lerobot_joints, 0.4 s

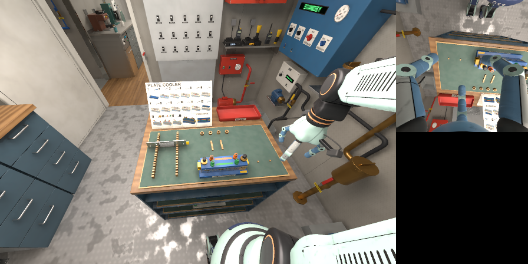R joints 29 -7 123 1 61 -95, 290 -157 271, 0 -1 -100, 41 91 -1, 89, tips 0 -58 147, 43 25 147, -43 25 147. Torso joints 321. Base. Head -5 49. Camera 46 204 680, 66 -5 -75, -8 -100 0
{"j1.pos": 28.9, "j2.pos": -7.4, "j3.pos": 122.5, "j4.pos": 1.4, "j5.pos": 61.2, "j6.pos": -95.3, "grip.pos": 62, "thumb_x.pos": 0.0, "thumb_y.pos": -57.6, "thumb_z.pos": 146.8, "index_x.pos": 43.1, "index_y.pos": 24.8, "index_z.pos": 146.8, "middle_x.pos": -43.1, "middle_y.pos": 24.8, "middle_z.pos": 146.8, "t1.pos": 320.6, "forward.pos": 0.0, "left.pos": 0.0, "turn_left.pos": 0.0, "pan.pos": -4.6, "tilt.pos": 48.6}

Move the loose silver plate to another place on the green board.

{"j1.pos": 10.3, "j2.pos": -4.8, "j3.pos": 124.0, "j4.pos": 1.0, "j5.pos": 56.4, "j6.pos": -64.1, "grip.pos": 39, "thumb_x.pos": 0.0, "thumb_y.pos": -42.5, "thumb_z.pos": 146.8, "index_x.pos": 26.1, "index_y.pos": 15.2, "index_z.pos": 146.9, "middle_x.pos": -26.2, "middle_y.pos": 15.3, "middle_z.pos": 146.9, "t1.pos": 320.6, "forward.pos": 0.0, "left.pos": -0.1, "turn_left.pos": 0.0, "pan.pos": -4.6, "tilt.pos": 48.6}
